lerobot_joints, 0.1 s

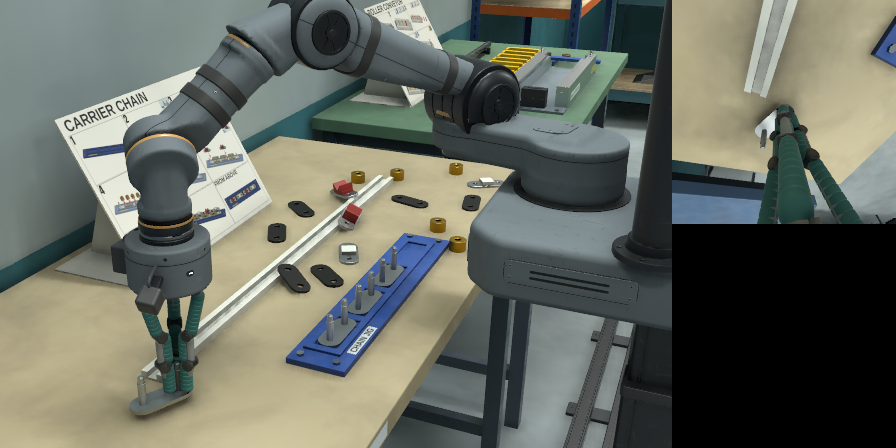R joints 12 -69 58 72 -15 57 69, 465 359 877, 0 0 -100, -45 -89 0, 9. Torso joints 798. Base. Camera -92 1107 1471, 38 -84 -39, -91 -41 0
{"j1.pos": 11.6, "j2.pos": -69.0, "j3.pos": 58.1, "j4.pos": 72.4, "j5.pos": -15.4, "j6.pos": 57.4, "j7.pos": 68.8, "grip.pos": 7, "t1.pos": 798.4, "forward.pos": 0.0, "left.pos": 0.0, "turn_left.pos": 0.0}

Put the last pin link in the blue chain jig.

{"j1.pos": 14.9, "j2.pos": -71.6, "j3.pos": 51.9, "j4.pos": 77.2, "j5.pos": -15.9, "j6.pos": 59.1, "j7.pos": 65.6, "grip.pos": 0, "t1.pos": 798.5, "forward.pos": 0.0, "left.pos": 0.0, "turn_left.pos": 0.0}
